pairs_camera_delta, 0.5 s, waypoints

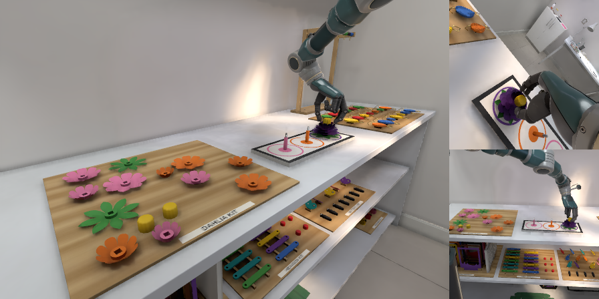R 360 -108 809, 1 94 34, 87 16 -47, 39, tips 15 20 124, 24 74 125, 6 73 125, -10 40 63, -22 40 57. Base. Camera 261, -2 -94 -35

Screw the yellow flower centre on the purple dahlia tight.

position x=+0 y=-2 z=-1 rotation rx=-0.3 ry=-13.8 rz=-5.5 grip=-1 thumb thumb_x=+0 thumb_y=+0 thumb_z=+0 index index_x=+0 index_y=+0 index_z=+0 middle middle_x=+0 middle_y=+0 middle_z=+0 ring ring_x=+0 ring_y=+0 ring_z=+2 little little_x=+0 little_y=+0 little_z=+2 | base forward=+0 left=+0 turn_left=+0.0
